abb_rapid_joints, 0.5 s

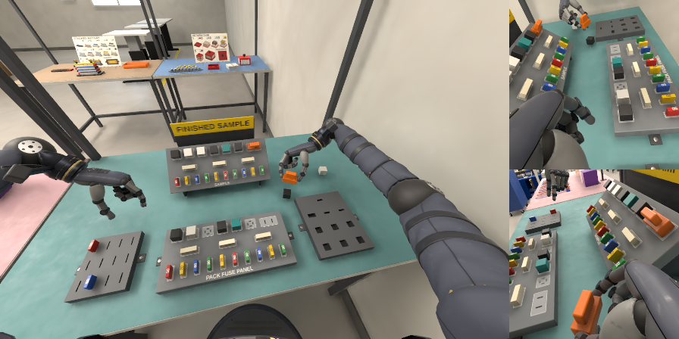R joints 68 27 -61 52 119 -96 -32, 542 -127 108, -68 22 -70, 31 95 0, 29, tips 15 17 124, 15 76 125, 7 45 62, -10 43 56, -22 42 51. L joints 62 85 -64 100 130 -79 -43, 387 354 141, -37 -20 -91, -49 87 0, 42, tips 15 -8 124, 15 -86 125, 6 -44 74, -10 -40 66, -22 -39 59. Torso joints 687. Base. Head 0 45. Camera 131 0 551, 71 0 -71, 0 -100 0
T_ROB_R: MoveAbsJ [67.9,27.0,-60.8,52.0,119.3,-96.0,-31.9], vmax, fine, tool0;
T_ROB_R: g_MoveTo 29.0;
T_ROB_R: Set_thumb [14.8,16.6,124.2];
T_ROB_R: Set_index [15.4,76.0,125.4];
T_ROB_R: Set_middle [6.8,45.0,62.3];
T_ROB_R: Set_ring [-9.9,43.1,55.9];
T_ROB_R: Set_little [-21.6,41.6,51.2];
T_ROB_L: MoveAbsJ [61.9,84.9,-64.3,100.4,130.0,-78.6,-42.6], vmax, fine, tool0;
T_ROB_L: g_MoveTo 41.5;
T_ROB_L: Set_thumb [14.8,-8.1,124.1];
T_ROB_L: Set_index [15.0,-85.6,125.1];
T_ROB_L: Set_middle [6.2,-43.6,74.4];
T_ROB_L: Set_ring [-9.8,-40.1,65.7];
T_ROB_L: Set_little [-21.5,-39.0,59.2];
Set_torso [686.7];
Set_base [0.0,0.0,0.0];
Set_head [0.1,45.0];

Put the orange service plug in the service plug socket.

T_ROB_R: MoveAbsJ [65.7,25.3,-64.9,65.6,120.7,-98.7,-32.6], vmax, fine, tool0;
T_ROB_R: g_MoveTo 13.5;
T_ROB_R: Set_thumb [16.0,34.5,121.2];
T_ROB_R: Set_index [17.1,58.6,122.2];
T_ROB_R: Set_middle [6.8,45.1,62.2];
T_ROB_R: Set_ring [-10.0,43.4,55.7];
T_ROB_R: Set_little [-21.0,41.1,51.6];
T_ROB_L: MoveAbsJ [61.7,84.9,-64.4,100.4,130.0,-78.4,-42.8], vmax, fine, tool0;
T_ROB_L: Set_thumb [14.8,-7.9,124.1];
T_ROB_L: Set_index [15.1,-85.4,125.1];
T_ROB_L: Set_middle [6.1,-43.1,74.8];
T_ROB_L: Set_little [-21.4,-39.0,59.3];
Set_torso [688.3];
Set_base [0.2,0.0,0.0];
